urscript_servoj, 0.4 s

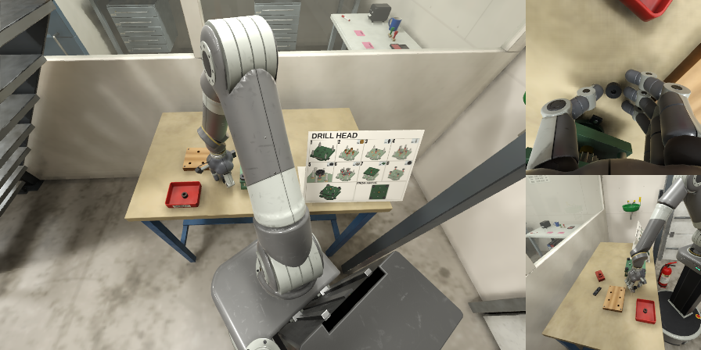R joints 14 32 8 121 -18 31 -2, 515 -58 24, 2 0 -100, 100 -7 2, 33, tips 0 -29 176, 30 27 178, 0 27 178, -30 27 178. Torso joints 817. Base. Head -36 55. Camera -2 114 795, 46 -34 -82, -59 -81 0
servoj([0.2512, 0.5567, 0.1448, 2.1075, -0.3130, 0.5473, -0.0417])
rq_move(199)
set_thumb([0.000, -0.029, 0.176])
set_index([0.030, 0.027, 0.178])
set_middle([0.000, 0.027, 0.178])
set_ring([-0.030, 0.027, 0.178])
set_torso([0.817])
set_base([0.000, 0.000, 0.0000])
set_head([-0.6294, 0.9598])

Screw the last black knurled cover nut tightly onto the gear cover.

servoj([0.2489, 0.5634, 0.1426, 2.1070, -0.3128, 0.5370, -0.0368])
rq_move(237)
set_thumb([0.000, -0.021, 0.176])
set_index([0.030, 0.018, 0.178])
set_middle([0.000, 0.019, 0.178])
set_ring([-0.030, 0.018, 0.178])
set_base([0.000, 0.000, -0.0002])
